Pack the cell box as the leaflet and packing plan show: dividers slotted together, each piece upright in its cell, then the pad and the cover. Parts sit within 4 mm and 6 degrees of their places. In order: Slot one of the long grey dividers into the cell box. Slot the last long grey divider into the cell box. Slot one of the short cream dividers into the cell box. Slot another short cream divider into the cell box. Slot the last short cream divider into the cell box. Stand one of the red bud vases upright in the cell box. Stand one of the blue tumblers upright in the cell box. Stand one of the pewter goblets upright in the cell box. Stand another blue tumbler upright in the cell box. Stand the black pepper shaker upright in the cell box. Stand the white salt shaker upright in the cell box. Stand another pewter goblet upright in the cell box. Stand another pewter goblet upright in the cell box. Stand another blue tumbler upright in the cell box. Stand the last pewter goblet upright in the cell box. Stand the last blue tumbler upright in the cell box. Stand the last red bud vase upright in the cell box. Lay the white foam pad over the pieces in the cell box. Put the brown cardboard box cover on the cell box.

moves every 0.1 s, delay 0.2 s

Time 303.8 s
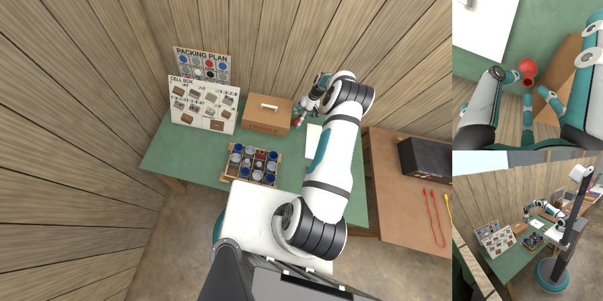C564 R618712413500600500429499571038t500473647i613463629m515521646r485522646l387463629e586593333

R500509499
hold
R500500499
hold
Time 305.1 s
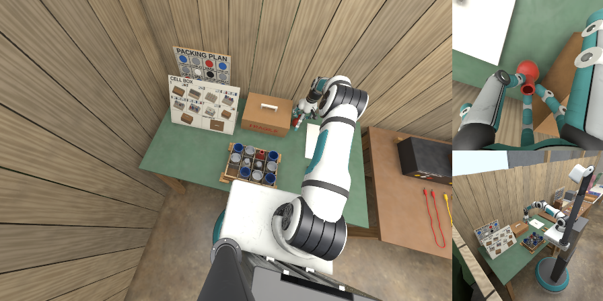C564 R618718413500600500429499571024t500481647i613463629m512516647r488517646l387463629e586598334

Rt500503499m498498499r501500500
Rt500508497i498501502m496494498r502497498l501501501
Rt500512495i494502505m494491496r504494496l505502504
Rm494491495l507502506
Ri494502505m494491495r505494496l506502505
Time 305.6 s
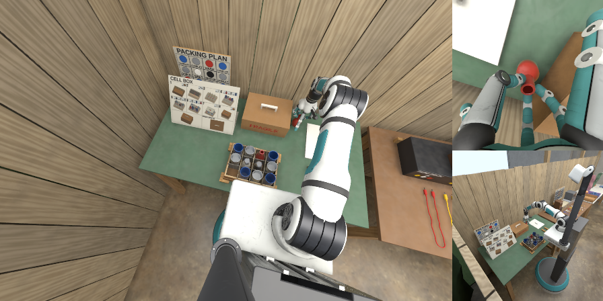C564 R618718413500600500429499571022t500482647i613464629m511516647r489515647l387463629e586598334

Ri494502505l506502505
Ri494502505r505493496l506502505
Rt500511495i494502504l506502504
Rt500511494i494502504m493490494l506502504
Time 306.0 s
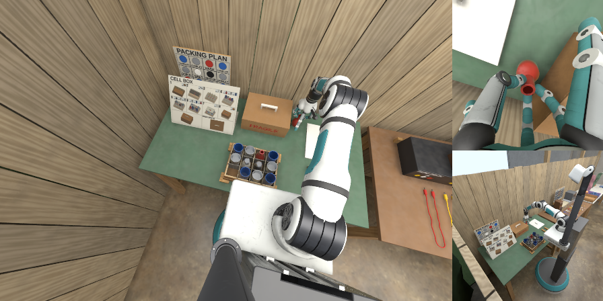C564 R618718413500600500429499571020t500483647i606466635m511516647r489515646l394466635e586598334

R500498499i493502504r506493495l505502504
R500492500i493502504l506502504
R500484500t500511494i493502504
R501474499i494502503m493489494l501500500
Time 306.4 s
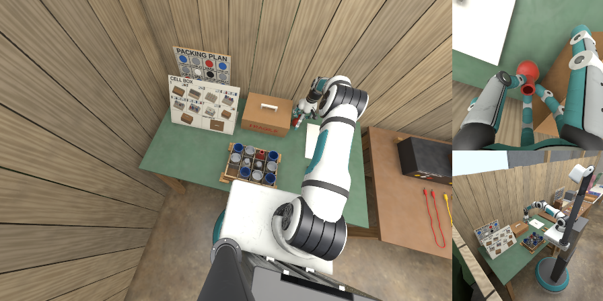C564 R618718413500600500429499571020t500483647i599468640m511516647r489514646l401468640e586598334

R502466498t500512493i495502502r507492494l500500499
R501455498t500513493m492488493r507491494l501500500
R497450497l503501502
R490453492500501500500l505501502
